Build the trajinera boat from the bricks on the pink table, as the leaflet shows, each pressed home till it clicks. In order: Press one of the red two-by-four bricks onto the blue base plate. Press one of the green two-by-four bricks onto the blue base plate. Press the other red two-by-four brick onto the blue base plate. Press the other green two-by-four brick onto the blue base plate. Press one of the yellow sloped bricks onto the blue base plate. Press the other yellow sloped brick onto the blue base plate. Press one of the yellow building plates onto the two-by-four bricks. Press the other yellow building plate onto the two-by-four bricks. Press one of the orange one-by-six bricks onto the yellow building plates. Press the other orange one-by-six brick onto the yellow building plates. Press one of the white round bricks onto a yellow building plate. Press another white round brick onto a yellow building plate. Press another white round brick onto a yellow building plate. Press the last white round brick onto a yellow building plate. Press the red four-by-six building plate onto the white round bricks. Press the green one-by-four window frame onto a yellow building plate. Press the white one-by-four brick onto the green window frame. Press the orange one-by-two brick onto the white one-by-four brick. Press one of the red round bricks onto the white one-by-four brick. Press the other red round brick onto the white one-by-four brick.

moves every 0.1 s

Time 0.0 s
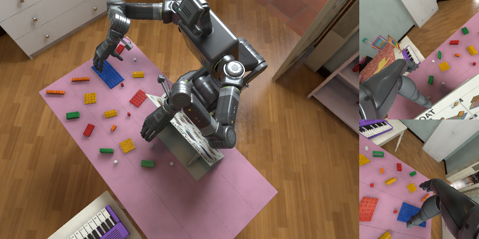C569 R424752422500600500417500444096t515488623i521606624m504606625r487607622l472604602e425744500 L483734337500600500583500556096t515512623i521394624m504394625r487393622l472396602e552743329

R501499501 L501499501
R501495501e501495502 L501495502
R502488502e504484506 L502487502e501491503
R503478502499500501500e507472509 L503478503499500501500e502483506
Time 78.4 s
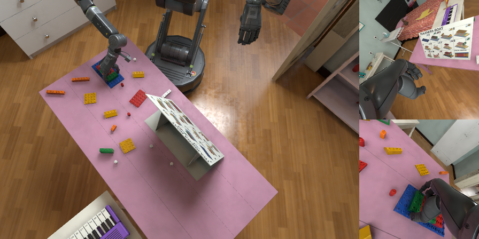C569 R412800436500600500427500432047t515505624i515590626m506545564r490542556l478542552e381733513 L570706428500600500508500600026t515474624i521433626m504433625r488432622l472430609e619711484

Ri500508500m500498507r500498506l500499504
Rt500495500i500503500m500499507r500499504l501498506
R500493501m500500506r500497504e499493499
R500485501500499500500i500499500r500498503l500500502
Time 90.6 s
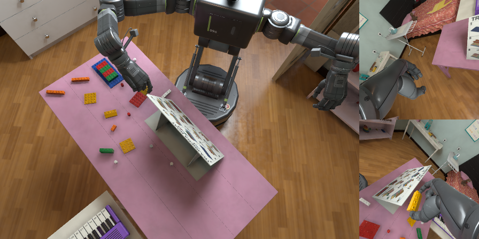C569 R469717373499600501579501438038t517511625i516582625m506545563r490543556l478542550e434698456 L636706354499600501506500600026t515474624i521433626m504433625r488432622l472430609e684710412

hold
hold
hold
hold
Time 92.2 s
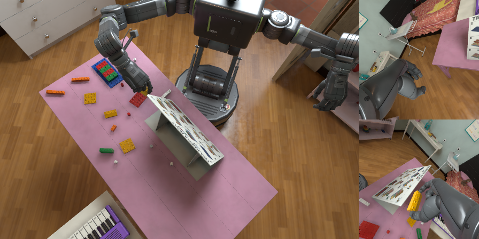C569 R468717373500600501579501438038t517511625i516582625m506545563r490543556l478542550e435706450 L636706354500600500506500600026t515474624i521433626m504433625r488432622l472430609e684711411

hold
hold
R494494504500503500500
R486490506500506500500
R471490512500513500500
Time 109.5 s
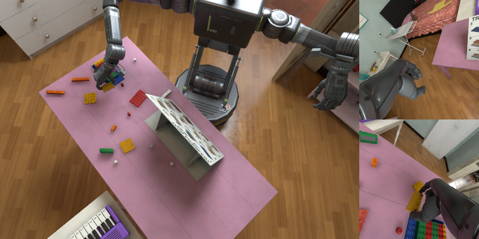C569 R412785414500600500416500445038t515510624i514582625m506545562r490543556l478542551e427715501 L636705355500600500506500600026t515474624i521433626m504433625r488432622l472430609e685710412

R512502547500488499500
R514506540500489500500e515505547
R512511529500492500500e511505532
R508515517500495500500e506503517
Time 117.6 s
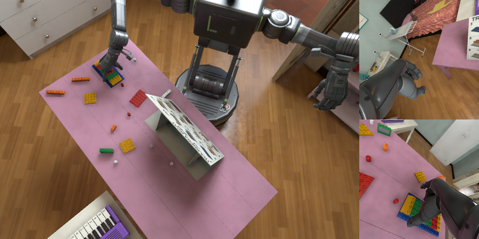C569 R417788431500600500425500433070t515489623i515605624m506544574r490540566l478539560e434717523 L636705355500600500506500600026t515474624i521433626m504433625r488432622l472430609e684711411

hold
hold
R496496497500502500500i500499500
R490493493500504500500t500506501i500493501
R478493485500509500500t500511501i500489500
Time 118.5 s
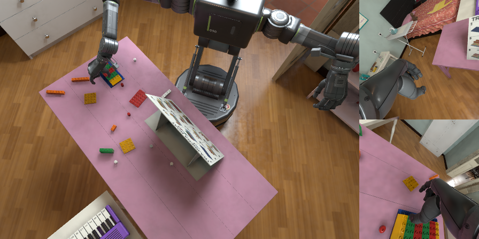C569 R401786420501600500412501453045t515505623i515587623m506544574r490540566l478539560e428715508 L636705355500600500506500600026t515474624i521433626m504433625r488432622l472430609e684711411

R462503465500520501500t501513493i500492498r500500499l501500499
R467507465500519501500t500499498i500502499r500501500l501500500
R472511468500517501500t500500495i500500495r500501500e498499445
R481516477500512501500t500506495i501493496m500500499r500500499l500500499
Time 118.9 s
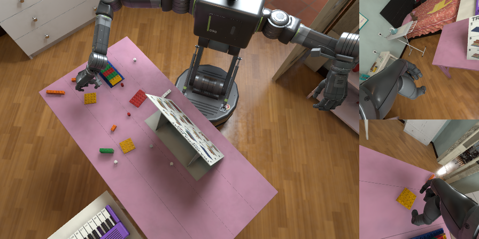C569 R387790406501600500403501477035t516512614i515581615m506544574r490541566l479539560e426715486 L635706355500600500506500600026t515474624i521433626m504433625r488432622l472430609e684711411

R489518486500507501500t500499498i500501498m500500501r500499500l500499500
R496518495500504501500t500501500i500498499
R499511499t500506499i501493496m500500498r500500498l500500498
R500506501t500499500i500501500m500499500r500501500l500501500
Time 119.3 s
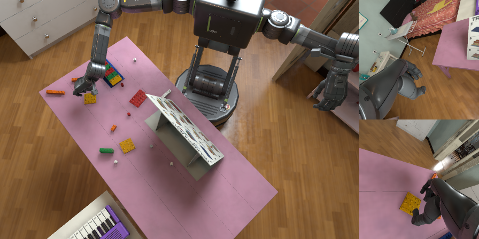C569 R384796403500600500401500484028t515517611i516576611m506544574r490540565l479539559e426716478 L635706354500600500506500600026t515474624i521433626m504433625r488432622l472430609e684711411

Rt500503499i500498500m500500498r500501499l500501499
Rt500495498i499505499m500500502r500500501l500500501
Ri500503498m500500501r500500501
hold
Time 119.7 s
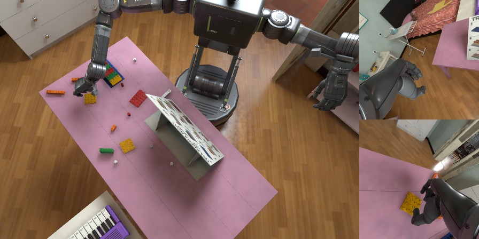C569 R384797403500600500401500484031t515515609i515578610m506544574r490540565l479539559e426717478 L636705355500600500506500600026t515474624i521433626m504433625r488432622l472430609e684711411

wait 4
R501499501
hold
hold
hold
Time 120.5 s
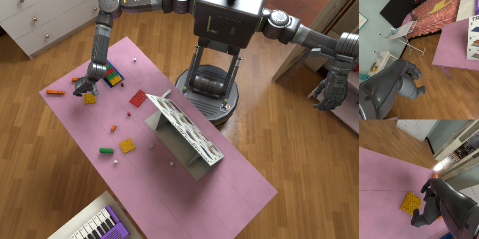C569 R385797403500600500401500484033t516514609i516580610m506544574r490540566l478539559e426717478 L635706355500600500506500600026t515474624i521433626m504433625r488432622l472430609e684711411

R501504501
R501510502
R502514503
R501515502
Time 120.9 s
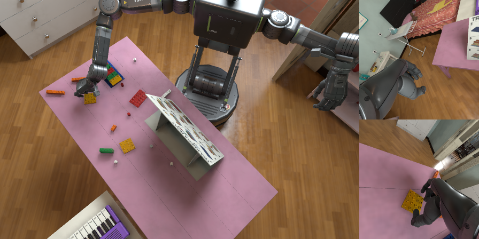C569 R385801403500600500401500484033t516514609i516580610m506544574r490540566l478539559e426718477 L635706355500600500506500600026t515474624i521433626m504433625r488432622l472430609e684711411

R501514501
R500512501
R500508501
R500505500
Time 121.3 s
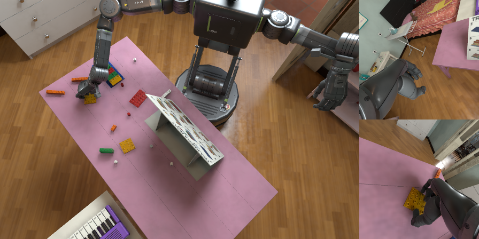C569 R385805404500600500401500484033t516514609i516580610m506544574r490540566l478539559e427720476 L636705355500600500506500600026t515474624i521433626m504433625r488432622l472430609e684711411

R501503500
hold
hold
R500502501t501503498i501497498
R500503501t501505498i501495498
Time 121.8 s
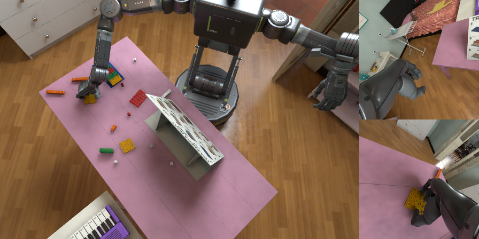C569 R385807404500600500401500484031t516515608i516579608m506544574r490540566l478539559e427720475 L636706355500600500506500600026t515474624i521433626m504433625r488432622l472430609e684711411

Ri500499500
R501503500t500501500i500498500
R500503500t499503500i500495499m500500498r500500499l500500499
Rt500506500i501492499m500500497r500500497l501500497
R500503500501500499500m500500497
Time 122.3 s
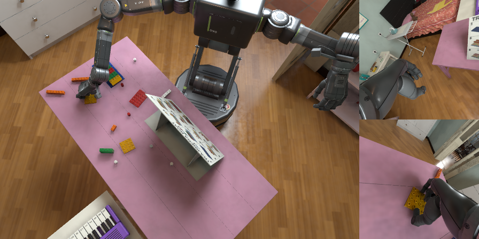C569 R385807403500600499401500484031t516516607i516579608m506544572r490540565l479539558e427720475 L636706355500600500506500600026t515474624i521433626m504433625r488432622l472430609e684711411

Rm500500497r500500497l501501497
Rt501506499m500500497r500500497
Rm500500497l500500498
Rm500500497r500500497l500500498
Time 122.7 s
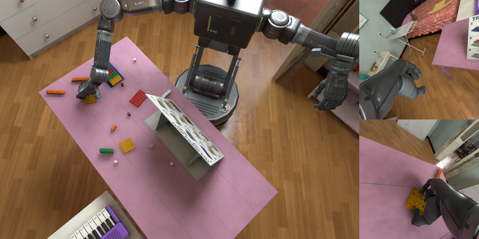C569 R385807403500600500401500484030t515516607i516578608m506544568r491540560l479540554e427720475 L636706355500600500506500600026t515474624i521433626m504433625r488432622l472430609e684711411

R500502502
R500501502t502506499m500500497r500501497l500501498
R500499502
R500496501500500500500m500500497r499501498l500501498
R500492501
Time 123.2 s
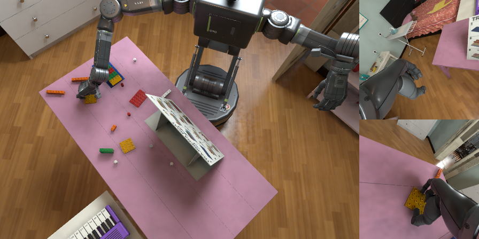C569 R385806404500600500401500484029t516516607i516578608m506544564r490541557l479541552e427720475 L636706354500600500506500600026t515474624i521433626m504433625r488432622l472430609e684711411

R500488500
R500483500m500501499r500501499l500501499
R500476500e499489507
R500477501
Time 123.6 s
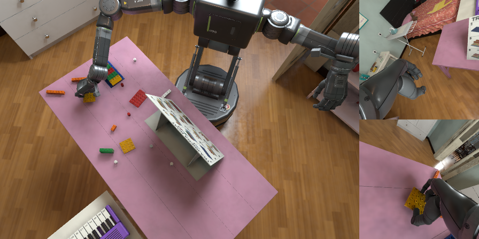C569 R385800403500600500401500484030t516516607i516578609m506544563r490542556l478542551e426718477 L635705354500600500506500600026t515474624i521433626m504433625r488432622l472430609e684711411

hold
R501496501
hold
hold
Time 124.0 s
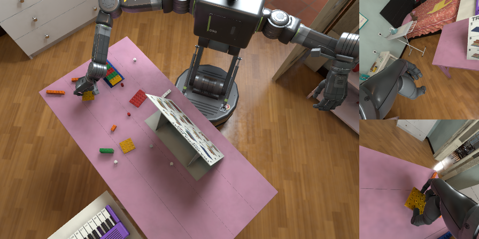C569 R385797404500600500401500484030t516516607i516578609m506545563r490542556l478542551e426716479 L635706355500600500506500600026t515474624i521433626m504433625r488432622l472430609e684711411

R500493502500499500500
R499487506500498500500
R498483519500494500500
R498483533500489500500
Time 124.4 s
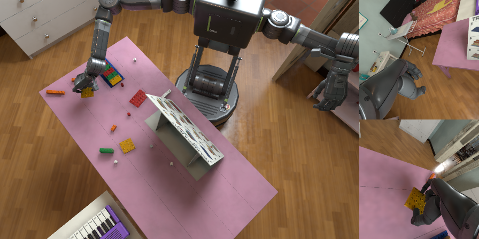C569 R385792408500600500402500479030t516516607i516578609m506545563r490542556l478542551e426715483 L636706354500600500506500600026t515474624i521433626m504433625r488432622l472430609e684711411

R499487545500485500500
R503492550500483500500
R508496550500483500500
R513498550500482500500
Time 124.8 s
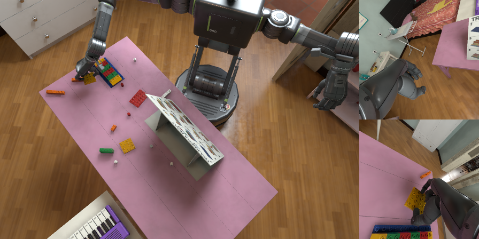C569 R386790428499600500410500457030t516516607i516578609m506545563r490542556l478542551e428715507 L635705355500600500506500600026t515474624i521433626m504433625r488432622l472430609e684711411

R518500548500482500500e520504559
R521501547500483500500e525504557
R523502541500484500500e525503548
R523505536500486499500e524500540
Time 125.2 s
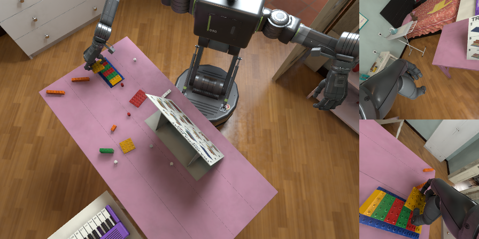C569 R394790446499600500422499437030t516516607i516578609m506545563r490542556l478542551e437717530 L636705355500600500506500600026t515474624i521433626m504433625r488432622l472430609e684710411

R518510525500489499500e517500526
R513515516500493499500
R506515507
R502512502
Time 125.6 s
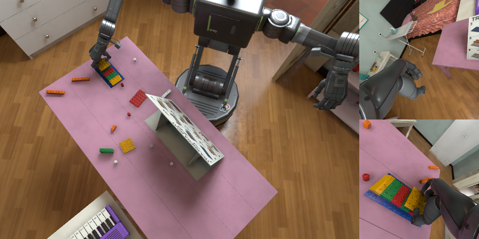C569 R399796452499600500428499431030t516516607i516578609m506545563r490542556l478542551e442717537 L636705355500600500506500600026t515474624i521433626m504433625r488432622l472430609e684710412

R500507500
hold
R500500499
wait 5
R500500498
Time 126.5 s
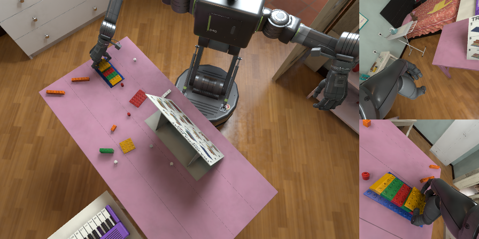C569 R399797452500600500428500431030t516516607i516578609m506545563r490542556l478542551e442717536 L636705355500600500506500600026t515474624i521433626m504433625r488432622l472430609e684710412

hold
hold
hold
R500502500
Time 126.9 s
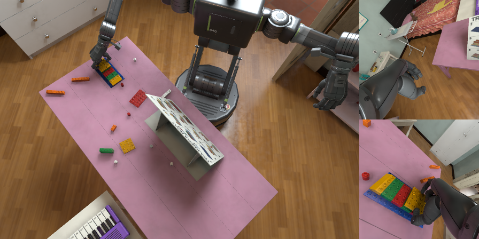C569 R399797451500600500428500431030t516516607i516578609m506545563r490542556l478542551e441717536 L636705355500600500506500600026t515474624i521433626m504433625r488432622l472430609e684710412

R500504500
R500505500
R500504500
R500503500
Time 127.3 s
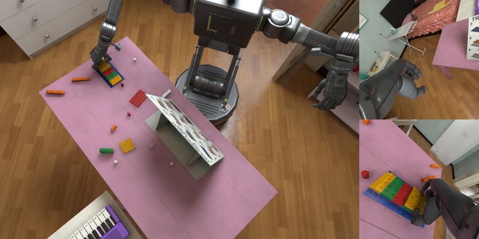C569 R399799451500600500428500431030t516516607i516578608m506545563r490542556l478542551e441717535 L636705355500600500506500600026t515474624i521433626m504433625r488432622l472430609e684710412

R500502499
hold
Rt500507498i501493497r500501500
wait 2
R500501500
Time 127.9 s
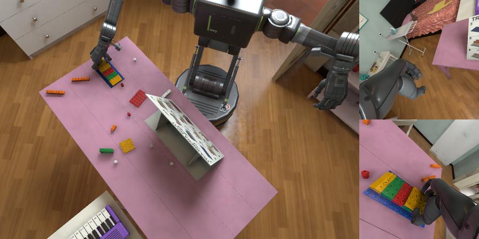C569 R399799452500600500428500431029t516517607i516579608m506545563r490543556l478542551e441717535 L636705355500600500506500600026t515474624i521433626m504433625r488432622l472430609e684710412

R500501501
R500501502
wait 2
R500501500
R500503500
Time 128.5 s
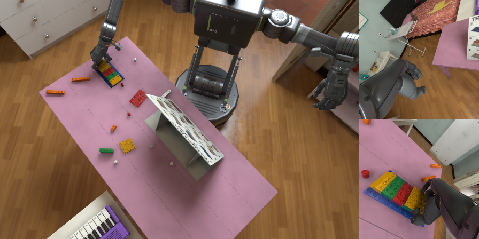C569 R399799452500600500428500431029t517517607i516579608m506545563r490543556l478542551e441717535 L636705355500600500506500600026t515474624i521433626m504433625r488432622l472430609e685710412

R500505500
R499508500
R499511500500500501500
R498513501499500502500
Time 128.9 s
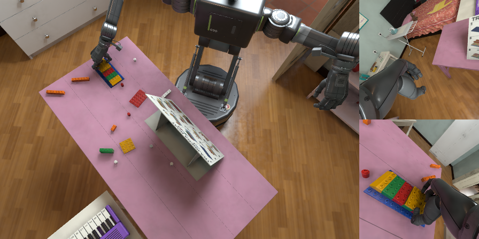C569 R399800452498600499428498431029t516517606i516579607m506545563r490543556l478542551e441717535 L636705355499600500506500600026t515474624i521433626m504433625r488432622l472430609e684710412

R498514501498500503500
R499514501498500502500
R499513501499500502500
hold
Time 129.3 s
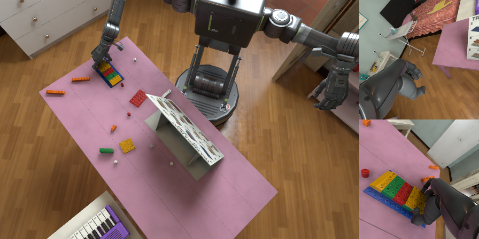C569 R399800452494600496428493431029t516518606i516580607m506545563r490543556l478542551e442718536 L636706355499600500506500600026t515474624i521433626m504433625r488432622l472430609e684710411

R498513501500500500500
hold
hold
R497514501505500496500
R496516500509500491500
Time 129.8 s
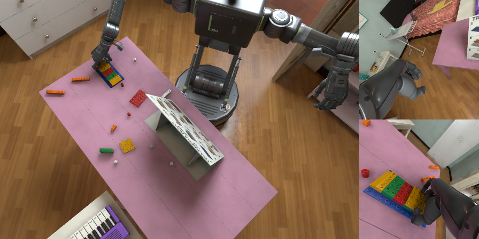C569 R399800452496600497428495431029t516518606i516580606m506545563r490543556l478542551e441717535 L636706355499600500506500600026t515474624i521433626m504433625r488432622l472430609e684710411

R496516499511500489500
R496516500511500489500
R497515500
hold
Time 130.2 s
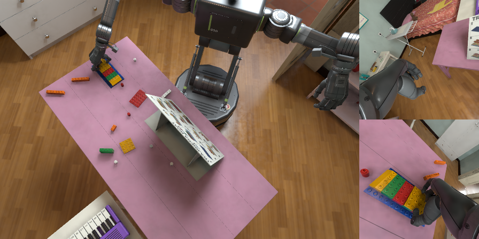C569 R398801451508599507428511431030t517515608i517576603m506545563r490543556l478542551e437715529 L636706355499600500506500600026t515474624i521433626m504433625r488432622l472430609e684710411

R500515503499500503500
R501515504494500507500
R501515504493500508500
R500515503495500506500
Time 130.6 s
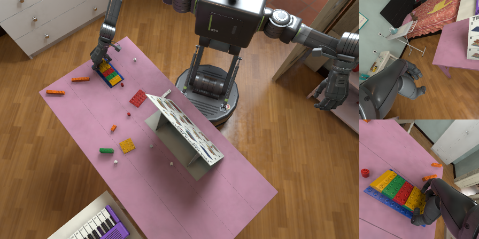C569 R399801452500600500428500431029t516517606i516579606m506545563r490543556l478542551e439715533 L637706355499600500506500600026t515474624i521433626m504433625r488432622l472430609e684710411

R498516502501500499500
R496516501506500494500
R496516500506500494500
R498514501
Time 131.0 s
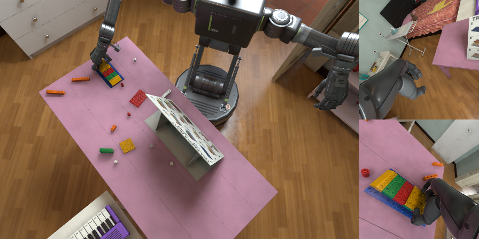C569 R399801452503600503428505431029t516517607i516578605m506545563r490543556l478542551e438714531 L636706355499600500506500600026t515474624i521433626m504433625r488432622l472430609e684710411

R500507501499500502500
R501501501496500505500
R501500501
hold
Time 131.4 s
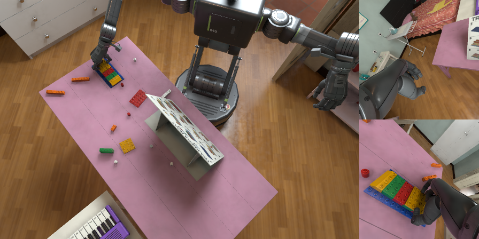C569 R399801452500600500428500431029t516517607i516578607m506545563r490543556l478542551e440715533 L636705355500600500506500600026t515474624i521433626m504433625r488432622l472430609e684711411

hold
hold
hold
R500500500t500505500i501493500m500500501l500499501
R500499500t500501502i500497502m500499505r500500503l501498503
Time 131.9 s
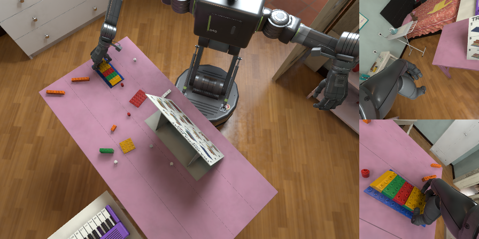C569 R399800452500600500428500431029t516517607i516578607m506545563r490543556l478542551e440715534 L636705355500600500506500600026t515474624i521433626m504433625r488432622l472430609e684710412

Rt499497503i499502505m500498508r500497506l501498506
Rt499495504i499504505m500500506r500498505l501498507
Rt499494504i499505505m500500506
Rt498492503i499507504m500500505r500500502l500499503
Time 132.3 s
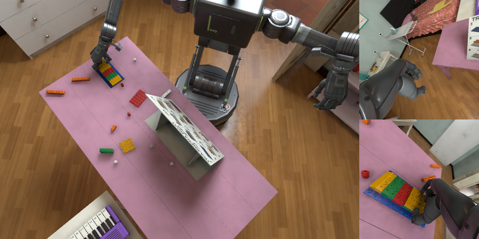C569 R399799451499600499428499431029t516517611i515578612m506544571r490541562l479539558e440715534 L636705355500600500506500600026t515474624i521433626m504433625r488432622l472430609e684710412

Rt498491503r500500502l500500502
R500502501t499492503i500507503r500500502l500500501
R499497501t500497501r500500502
R499491500t501501499i500506502r500500502e504501506
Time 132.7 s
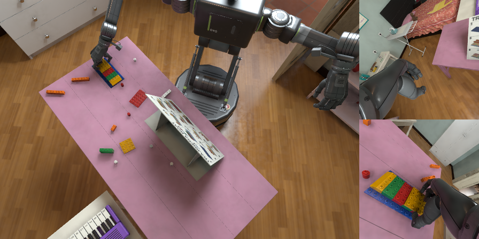C569 R399798452499600500428499431040t514508614i515584615m506543575r490541564l479539560e441714535 L636705355500600500506500600026t515474624i521433626m504433625r488432622l472430609e684710412

R499484499t501503499i500502500
R500482499i500497498
R500485499
R500491499i500497499
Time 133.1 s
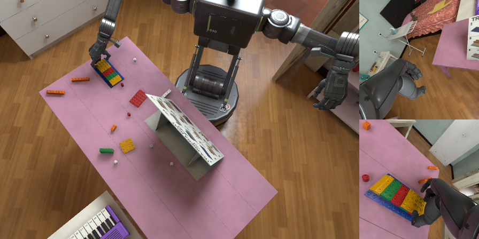C569 R399793452499600500428499431037t515511613i515583614m506543575r490541566l479539560e442714537 L636705355500600500506500600026t515474624i521433626m504433625r488432622l472430609e684711411

R500496499
hold
hold
R500499500
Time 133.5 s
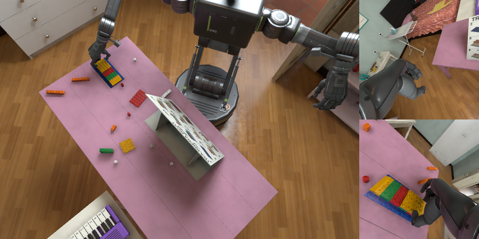C569 R399792452499600500428500431036t515511613i515582614m506543575r490541566l479539560e442714537 L636705355500600500506500600026t515474624i521433626m504433625r488432622l472430609e684711411

B508502500
B522505499
B536508498
B547511497
